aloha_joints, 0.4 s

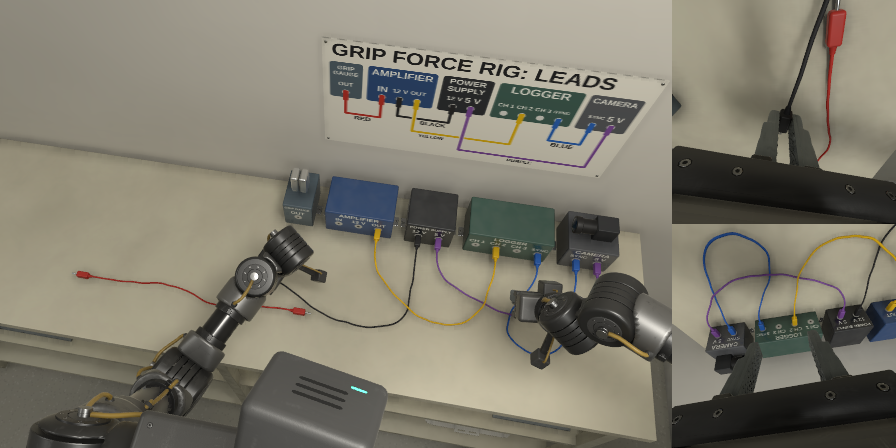R joints 78 60 -95 124 -60 -39 138, 510 -332 210, 53 6 -85, -11 99 0, 55. L joints 22 5 -26 88 -13 -107 106, 527 197 56, 10 30 -95, -94 34 0, 13. Torso joints 861. Base. Camera 57 -42 1235, 47 9 -88, 18 -98 -1
[0.383, 0.096, -0.458, 1.538, -0.235, -1.876, 1.845, 0.12, 1.367, 1.043, -1.654, 2.170, -1.041, -0.680, 2.409, 0.50, 0.861, 0.000, 0.000, 0.000]

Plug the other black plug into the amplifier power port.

[0.445, 0.053, -0.470, 1.470, -0.317, -1.800, 1.693, 0.08, 1.367, 1.043, -1.654, 2.170, -1.041, -0.680, 2.409, 0.50, 0.861, 0.000, 0.000, 0.000]
